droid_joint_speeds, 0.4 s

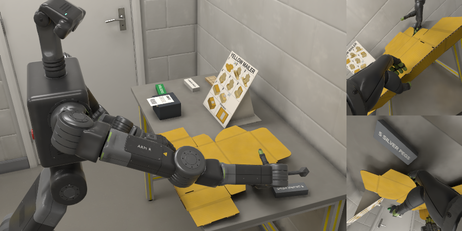R joints 66 20 -61 20 117 -74 83, 643 -160 884, 18 98 -3, 0 -3 -100, 96, tips 15 -12 123, 21 105 124, 4 106 125, -13 107 121, -28 104 102. L joints 20 23 -68 130 -18 -89 59, 330 15 855, 24 -4 -97, -95 17 -24, 36, tips 15 -21 124, 21 -73 126, 4 -72 125, -13 -72 122, -28 -75 109. Torso joints 327. Base. Camera 20 -1186 1802, 24 82 -51, 95 -30 -3

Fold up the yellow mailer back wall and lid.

[0.00, 0.00, 0.00, -0.01, 0.00, 0.00, -0.01, 0.00, 0.000, 0.000, 0.000, -0.003, -0.009, 0.003, 0.000, 0.000, 0.000, 0.000, 0.000, 0.000, 0.000, 0.000, 0.000, 0.08, -0.01, 0.05, 0.08, 0.19, -0.12, -0.07, 0.62, 0.000, 0.000, 0.000, 0.000, 0.000, 0.000, 0.000, 0.000, 0.000, 0.000, 0.000, 0.000, 0.000, 0.000, 0.000, 0.001, 0.000, 0.000, 0.000]
